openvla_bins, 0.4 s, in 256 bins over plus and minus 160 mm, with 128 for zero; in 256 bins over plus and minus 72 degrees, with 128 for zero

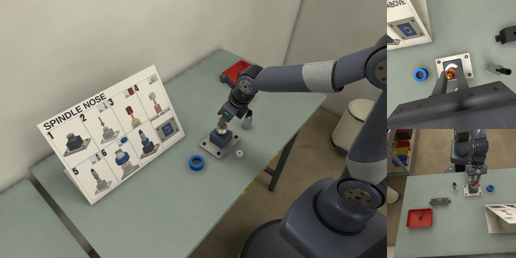R 108 -30 950, -27 49 83, 61 -58 54, 23. Base. Camera 800, 0 -68 -73

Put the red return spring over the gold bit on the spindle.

128 128 129 127 129 128 93 128 128 128
